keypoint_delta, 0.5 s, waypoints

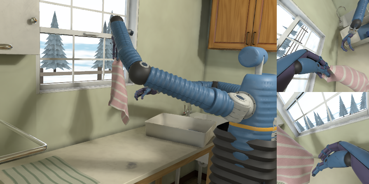R 27 343 1894, -55 42 -72, -79 0 61, 40, tips 15 14 145, 23 69 142, 6 69 142, -11 69 138. L -132 67 1745, -2 100 -6, 2 -6 -100, 0, tips 15 -34 144, 24 -44 144, 6 -47 143, -11 -42 137. Camera 703, 1 16 99, 100 -5 0

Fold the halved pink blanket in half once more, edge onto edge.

R500500500497500503504500497t500500500m500500500r500500500 L508507509483498485498501482t501487499i497510496m499506497r500499500
